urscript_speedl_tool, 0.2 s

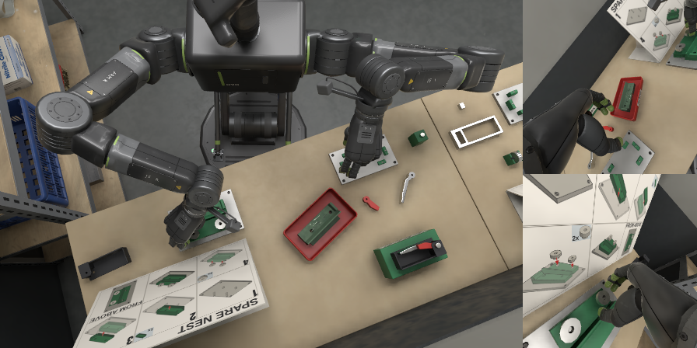R -182 946 68, 0 100 0, -70 0 -71, 39, tips 15 20 125, 24 74 125, 6 74 126, -10 40 66, -22 39 59. L 205 817 241, 0 100 0, 9 0 100, 52, tips 15 -13 124, 23 -80 125, 6 -81 125, -10 -41 66, -21 -39 59. Base. Camera 1009, 0 97 23, 100 0 0

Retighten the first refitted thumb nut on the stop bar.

speedl(in_tool([0.001, 0.002, 0.006, 0.02, 0.00, -0.44]), a=5) # right
rq_move(151) # right
set_thumb([0.000, 0.000, 0.000]) # right
set_index([0.000, 0.000, 0.000]) # right
set_middle([0.000, 0.000, 0.000]) # right
set_ring([0.000, 0.000, 0.000]) # right
set_little([0.000, 0.000, 0.000]) # right
speedl(in_tool([0.000, 0.000, 0.000, 0.00, 0.00, 0.00]), a=5) # left
rq_move(118) # left
set_thumb([0.000, 0.000, 0.000]) # left
set_index([0.000, 0.000, 0.000]) # left
set_middle([0.000, 0.000, 0.000]) # left
set_ring([0.000, 0.000, 0.000]) # left
set_little([0.000, 0.000, 0.000]) # left
set_base([0.000, 0.000, 0.00])
